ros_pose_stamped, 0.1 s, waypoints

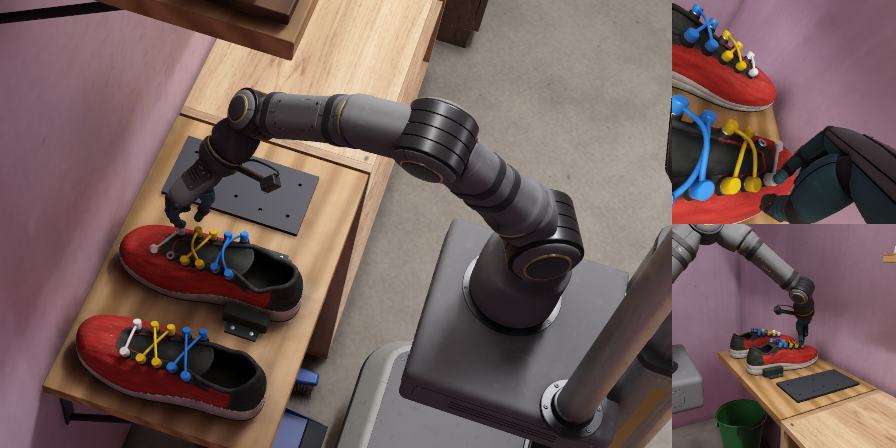R 549 51 94, 0 -1 -100, 71 71 0, 6, tips 13 25 104, 13 52 104, 5 37 62. Base. Camera 217 901 1515, 7 -54 -84, -95 -30 11
pose: {position: {x: 0.5486, y: 0.0506, z: 0.0937}, orientation: {x: 0.382, y: 0.924, z: -0.004, w: 0.002}}
gripper: {position: 0.0061}
thumb: {thumb_x: 0.0127, thumb_y: 0.0255, thumb_z: 0.1041}
index: {index_x: 0.0130, index_y: 0.0517, index_z: 0.1044}
middle: {middle_x: 0.0049, middle_y: 0.0366, middle_z: 0.0620}
base: {forward: 0.0000, left: 0.0000, turn_left: 0.000}

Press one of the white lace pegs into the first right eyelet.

pose: {position: {x: 0.5548, y: 0.0473, z: 0.0987}, orientation: {x: 0.380, y: 0.925, z: -0.006, w: 0.000}}
gripper: {position: 0.0082}
thumb: {thumb_x: 0.0127, thumb_y: 0.0248, thumb_z: 0.1047}
index: {index_x: 0.0119, index_y: 0.0571, index_z: 0.1063}
middle: {middle_x: 0.0049, middle_y: 0.0366, middle_z: 0.0612}
base: {forward: -0.0002, left: 0.0000, turn_left: 0.000}
